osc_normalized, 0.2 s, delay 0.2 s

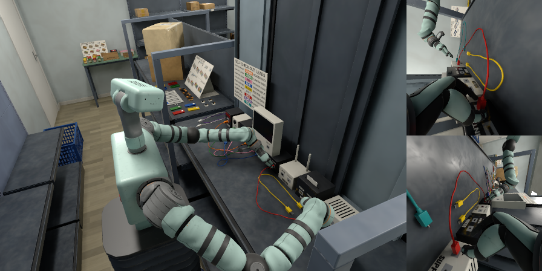R 588 -288 86, 63 1 -77, -1 100 0, 14, tips 13 21 104, 13 58 105, 5 37 62. L 621 58 51, 58 -5 -81, 6 100 -2, 14, tips 14 -21 104, 13 -59 105, 5 -36 60. Base. Camera -9 -773 882, 27 80 -53, 93 -36 -7

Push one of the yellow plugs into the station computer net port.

[0.000, 0.000, 0.000, 0.000, 0.000, 0.000, 0.65, 0.000, 0.000, 0.000, 0.000, 0.000, 0.000, 0.000, 0.000, 0.000, -0.088, -0.008, 0.096, 0.025, -0.035, 0.050, 0.65, -0.006, -0.001, 0.003, 0.000, 0.000, 0.000, 0.000, 0.000, 0.000, 0.000, 0.000, 0.000]
